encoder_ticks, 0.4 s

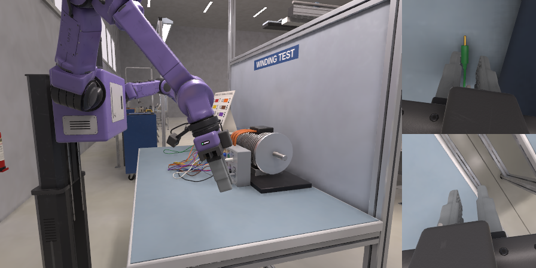R joints 161 29 -23 115 -29 -22 19, 468 -473 167, 33 -10 -94, -30 -96 0, 22. L joints 112 36 -23 55 44 -45 -41, 562 646 73, 36 6 -93, 17 -98 0, 22. Torso joints 768. Base. Camera 357 -955 351, 12 98 -14, 99 -12 -1
3878,2379,1784,3351,1713,1802,2259,22,3322,2458,1788,2673,2548,1541,1581,22,768,0,0,2048

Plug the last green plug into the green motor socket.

3878,2377,1784,3352,1714,1803,2260,22,3313,2513,1861,2715,2565,1680,1440,22,768,0,0,2048
